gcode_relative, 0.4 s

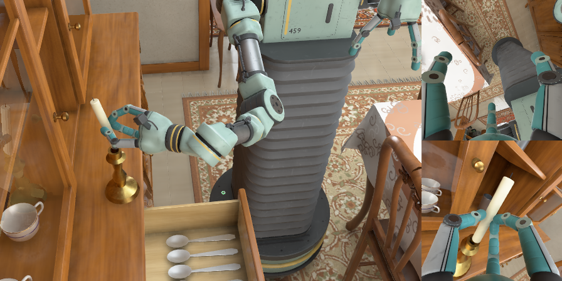R 474 -561 384, -47 -88 -11, -88 48 -2, 11, tips 0 -20 146, 6 8 143, -5 9 142. L 379 96 478, 0 0 -100, 0 -100 0, 142, tips 0 82 147, 71 -41 147, -71 -41 147. Camera 1271 -441 1119, -70 9 -71, 12 99 1

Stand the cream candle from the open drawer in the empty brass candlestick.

T1 G91 G1 X0.5 Y-0.8 Z-6.4 A-0.7 B-0.6 C0.0 S0.0
